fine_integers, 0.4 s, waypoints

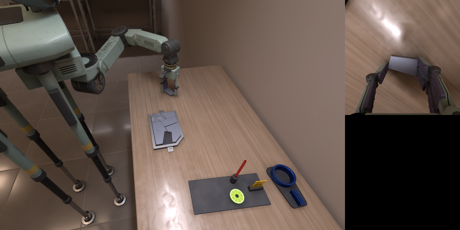R 605 -104 25, 0 0 -100, -38 92 0, 63. Base. Camera 181 -772 650, 38 57 -72, 84 -54 2
60503,-10445,2490,-6115,30806,-28,6269,0,0,0

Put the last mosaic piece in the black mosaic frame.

60483,-10434,7565,-6125,30792,-31,5952,3,-18,-1
